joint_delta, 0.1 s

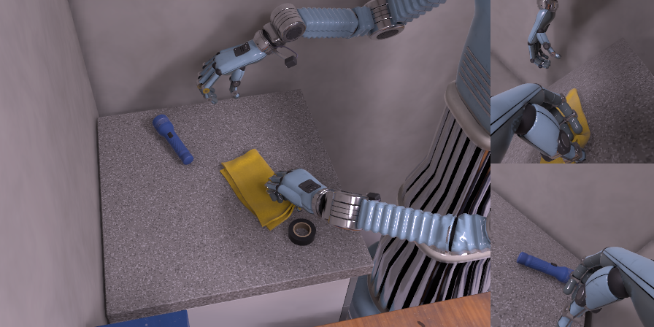R joints 22 32 -8 94 22 -61 18, 604 -265 978, 0 1 -100, 100 0 0, 40, tips 16 61 127, 25 117 128, 7 117 127, -11 118 123, -27 120 107. L joints 36 44 -53 83 100 -36 -56, 499 48 906, 3 -8 -100, -36 93 -9, 23, tips 16 -71 127, 25 -111 127, 6 -111 127, -11 -109 123, -28 -112 107. Torso joints 532. Camera 773 812 1935, -13 -65 -75, -98 20 0

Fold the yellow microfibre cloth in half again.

R500500500500500500500501t500501500i500500500m500500500r500500500l500500500 L515523474537445524596511t500509500i499496500m500496500r500494500l500495499
